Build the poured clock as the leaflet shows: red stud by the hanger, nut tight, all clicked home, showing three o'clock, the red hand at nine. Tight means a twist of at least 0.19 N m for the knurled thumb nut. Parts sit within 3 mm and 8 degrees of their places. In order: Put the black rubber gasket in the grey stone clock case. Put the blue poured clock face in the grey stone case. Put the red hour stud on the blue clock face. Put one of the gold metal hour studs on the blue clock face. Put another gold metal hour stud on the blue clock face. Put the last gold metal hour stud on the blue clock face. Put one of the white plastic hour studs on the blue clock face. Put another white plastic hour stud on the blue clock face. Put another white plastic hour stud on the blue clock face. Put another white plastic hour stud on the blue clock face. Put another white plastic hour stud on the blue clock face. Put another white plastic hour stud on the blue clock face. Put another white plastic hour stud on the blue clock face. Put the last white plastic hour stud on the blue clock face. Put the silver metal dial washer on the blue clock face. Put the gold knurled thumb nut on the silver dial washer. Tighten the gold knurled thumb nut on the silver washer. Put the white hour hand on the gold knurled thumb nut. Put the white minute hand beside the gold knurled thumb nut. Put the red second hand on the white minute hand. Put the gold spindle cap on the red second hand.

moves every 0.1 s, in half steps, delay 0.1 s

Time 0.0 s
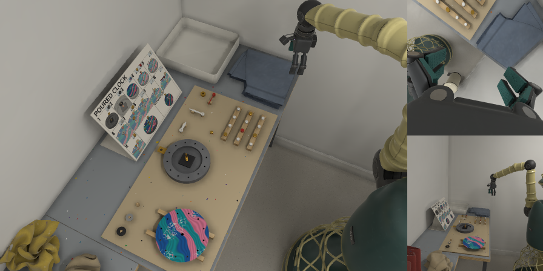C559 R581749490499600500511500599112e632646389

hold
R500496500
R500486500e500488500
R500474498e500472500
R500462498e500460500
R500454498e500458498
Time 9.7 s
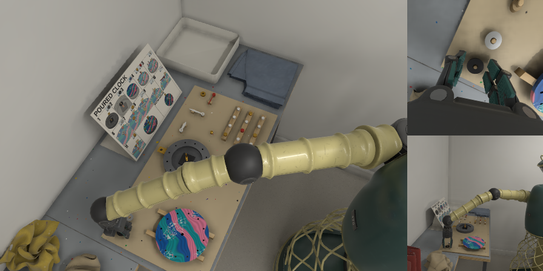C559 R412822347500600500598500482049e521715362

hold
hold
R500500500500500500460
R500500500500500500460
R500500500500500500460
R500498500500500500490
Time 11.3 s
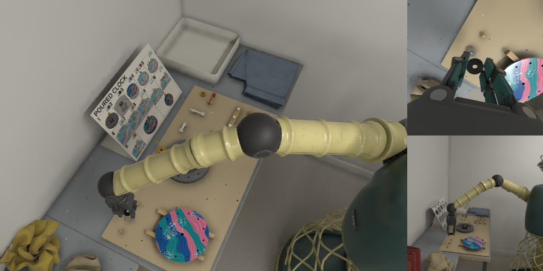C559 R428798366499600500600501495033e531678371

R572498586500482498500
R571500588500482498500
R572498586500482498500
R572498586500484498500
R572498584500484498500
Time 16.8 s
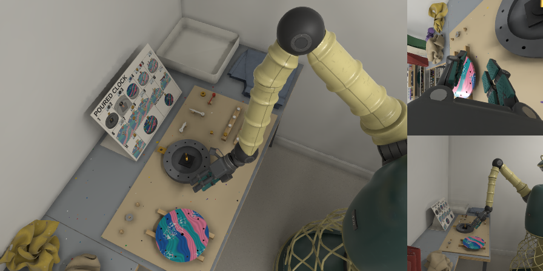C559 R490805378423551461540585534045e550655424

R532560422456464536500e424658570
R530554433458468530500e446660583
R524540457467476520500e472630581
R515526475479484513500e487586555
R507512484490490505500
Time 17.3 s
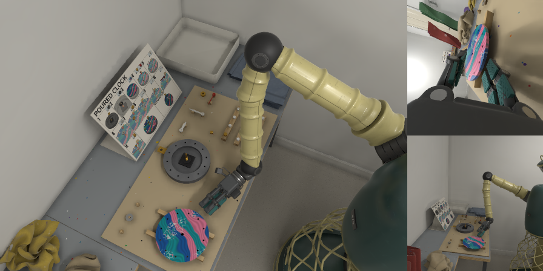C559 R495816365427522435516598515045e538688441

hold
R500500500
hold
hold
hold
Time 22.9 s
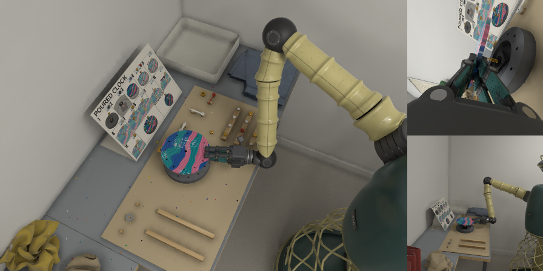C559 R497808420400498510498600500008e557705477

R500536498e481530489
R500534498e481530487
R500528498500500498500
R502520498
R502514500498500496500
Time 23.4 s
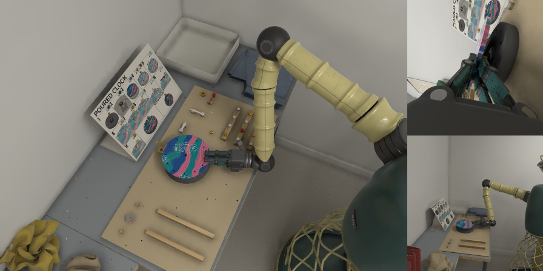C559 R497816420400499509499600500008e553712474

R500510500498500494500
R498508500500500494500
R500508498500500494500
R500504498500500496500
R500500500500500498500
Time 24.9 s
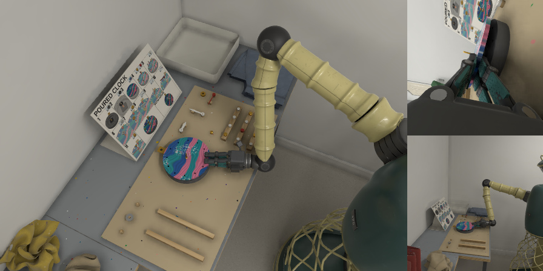C559 R497818420401506510506600499013e554710475

hold
R506500498
R514500499
R522498497
R526496497
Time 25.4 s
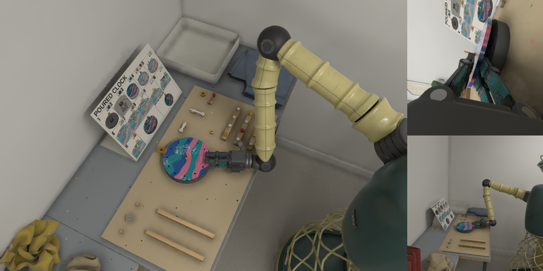C559 R499818419401506510506600499014e554711475

R528494497
R530494496
R530482496
R526458497
R518438499502496494500e545440526
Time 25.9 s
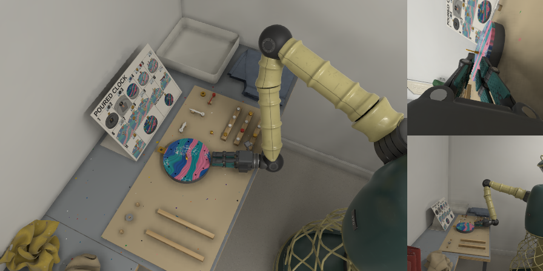C559 R507813419401506510506600499014e557708477

R508430498505490484500e585422553
R504442498509482474500e613416566
R502466498514476465500e617420558
R500482498516472459500e612422544
R502492500518470455500e606426534
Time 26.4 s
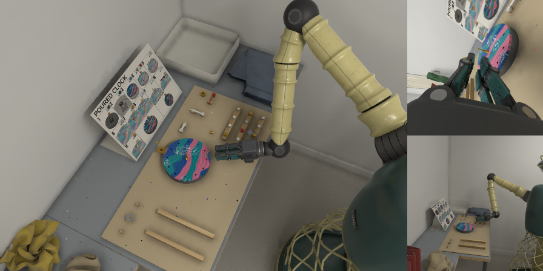C559 R508801418404527497526596509014e583688491

R506498504521466453500e595426519
R513502513523464451500e569408488
R522504531527464451500e543382452
R532504546529464451500e518364421
R543502566531460450500e503360398
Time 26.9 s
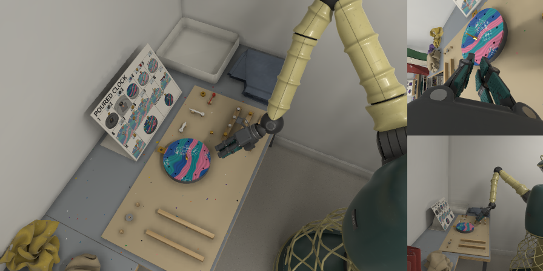C559 R513802424431569479557570544014e599662486

R555502587535458446500
R561504601537456444500
R563504601539456444500
R557516595537460448500
R550534583535464452500
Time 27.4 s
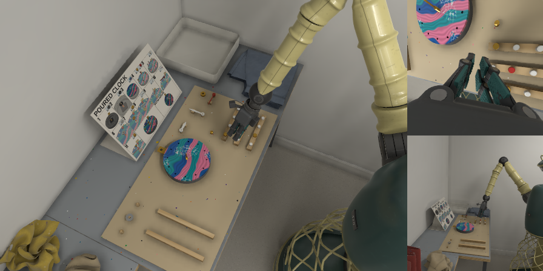C559 R529803448479597487553523581014e592638458

R537540562528474463500
R522532541519484475500
R513516523511492485500
R506506508
hold
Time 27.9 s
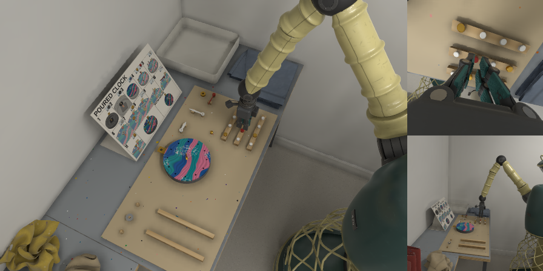C559 R535810458500600499544501590014e577640445

R500500500502500500500
hold
R500500498500500500513
R498508496500500500500
R498518496
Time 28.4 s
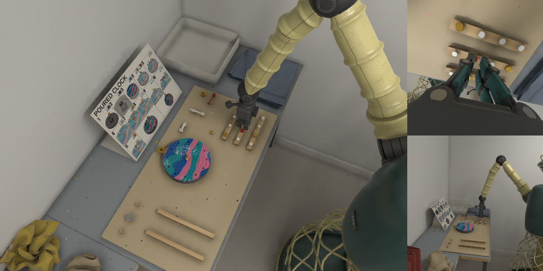C559 R535810458500600500543500590023e576640445

R498530496
R498540498
R500538500
R500528500
R500514500
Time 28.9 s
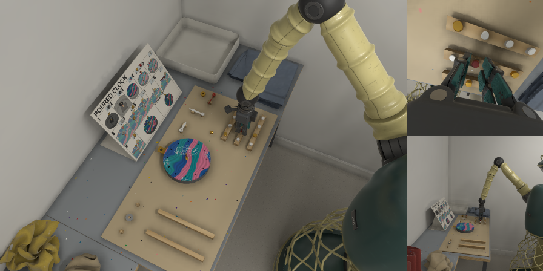C559 R534819458500600500543500590027e569647446

hold
hold
hold
R500500498500500500473
hold
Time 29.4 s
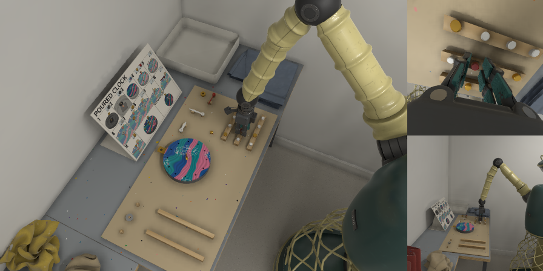C559 R534820457500600500543500590027e569647446

hold
hold
hold
R500488500
R500474500
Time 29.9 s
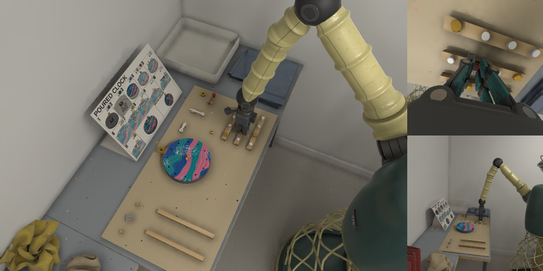C559 R534819457500600500543500590012e569646446

R500454498
R496436498
R478440495
R458456490
R431478482
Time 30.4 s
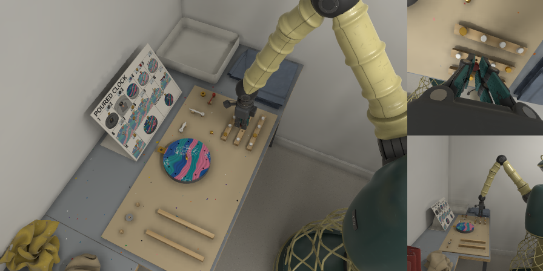C559 R528805456500600500543500590012e577638442

R409492477
R399500475e455526482
R397500473e455530484
R397500473e455530482
R397500473e455532480
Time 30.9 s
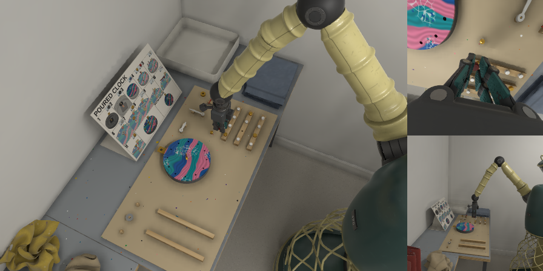C559 R501805449501600500544500590012e565644436

R397500473e455534480
R397500473e453536477
R397500475e453538477
R399500473e455542480
R411500475e461538482
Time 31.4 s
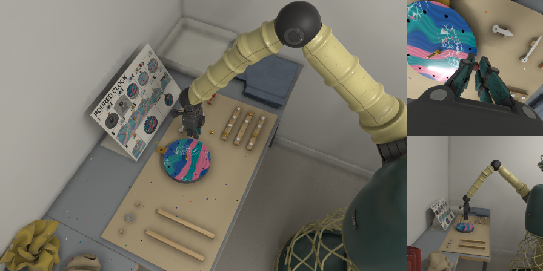C559 R473805442501600500544500590012e552655430

R429500482e469532482
R451508487e474528491
R472520493e480526497
R488524497e486520499
R496522498e490516499
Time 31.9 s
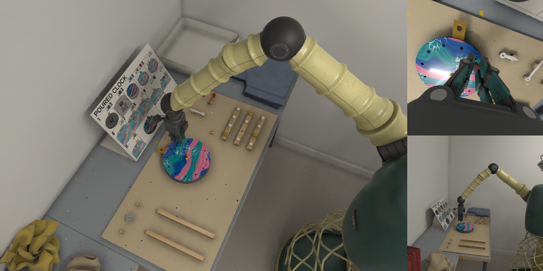C559 R464809440500600500544500590012e546663428

R500512498e494508500
R502504498e498502500
hold
hold
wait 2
R500504500
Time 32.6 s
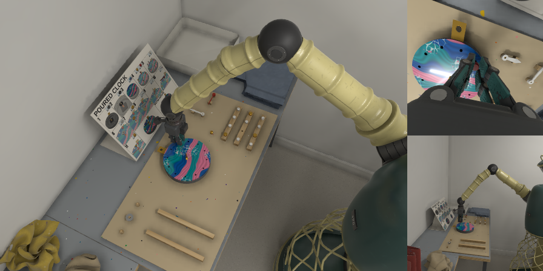C559 R464810440500600500543500590012e545664428

R502510502
R502514500
R500514500
R494508496
R488502491
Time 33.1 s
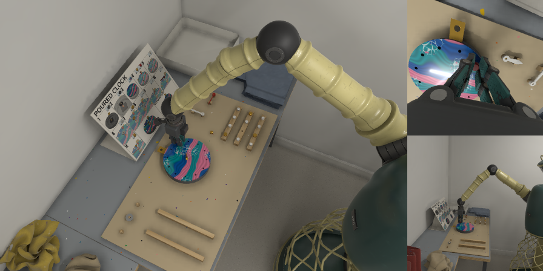C559 R464813440500600500544500590012e543666428

R479498485
R469498476
R466498470
R470500464
R478500469
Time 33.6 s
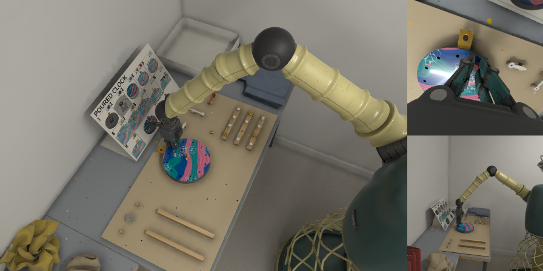C559 R457813435501600500544500590012e540669423

R485500473
R491498481
R495500488
hold
hold
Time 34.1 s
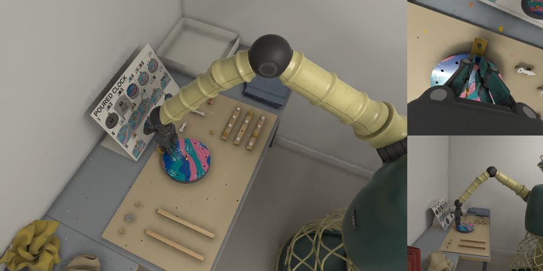C559 R454813430500600500543500590012e538670420

R502498500
R502498502
hold
hold
hold
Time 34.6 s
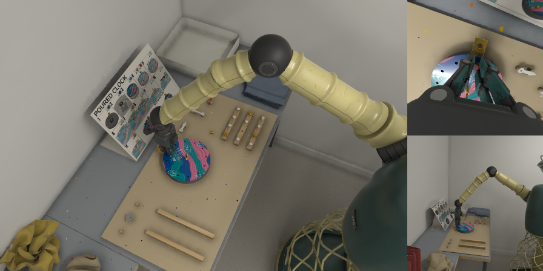C559 R454813430500600500543500590012e539670420

hold
R502500500502500500500
R502500502
hold
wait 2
R500506500
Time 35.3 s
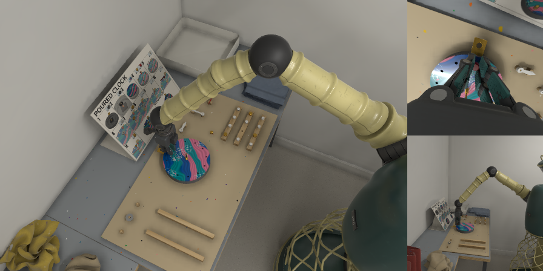C559 R454813430500600500543500590012e539669420

R500514500
R500518500
R500516500
hold
hold
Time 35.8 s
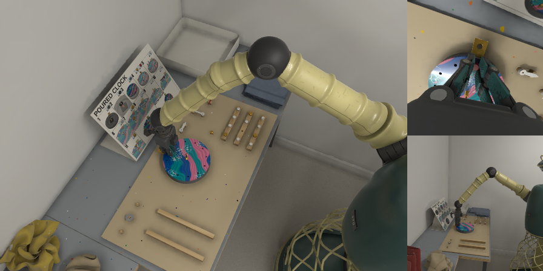C559 R454815430500600500543500590012e538671420

R500506502500500500514
R500506502
hold
hold
R500494498
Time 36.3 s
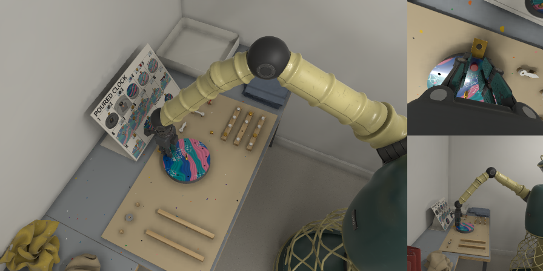C559 R454816430500600500543500590026e538672420

R500480498
R506466500
R514460505
R531468512e525466515
R559486521e533462526
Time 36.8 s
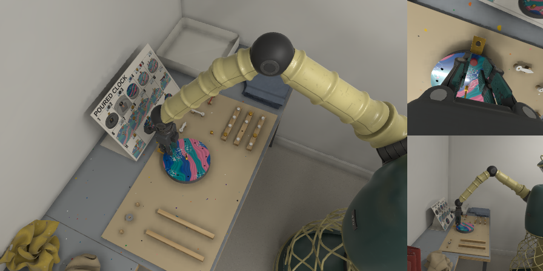C559 R456809431499600500543500590026e542665421

R584496533
R600498537
R606498538
R608498540
R606498540
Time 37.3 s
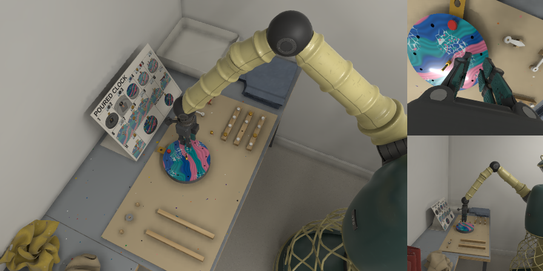C559 R480808440499600500543500590026e554653430

R606498540
R602500537
R598500535
R585504531
R565512523
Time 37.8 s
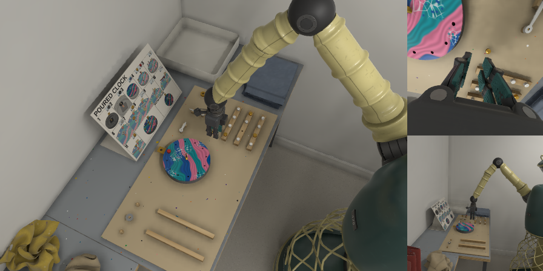C559 R510809451499600500543500590026e566645438

R541530514
R518546507
R506550502
R500538500
R500520498
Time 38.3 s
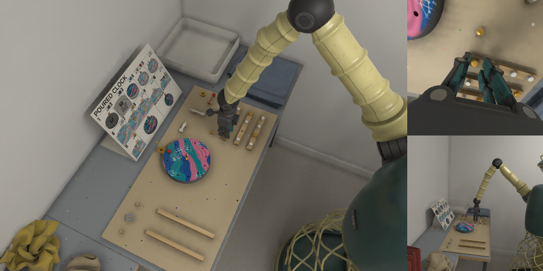C559 R515818453500600500543500590026e562650440

hold
hold
hold
R500500500
hold
R500500500500500500473
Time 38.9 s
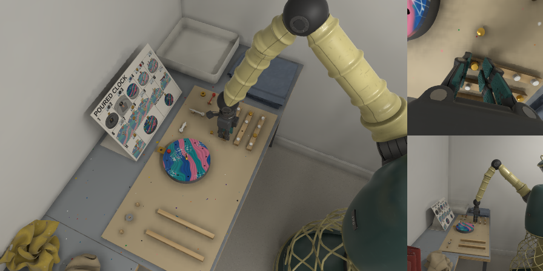C559 R515820453500600500543500590026e561651440

hold
hold
hold
R500496500
R500484500
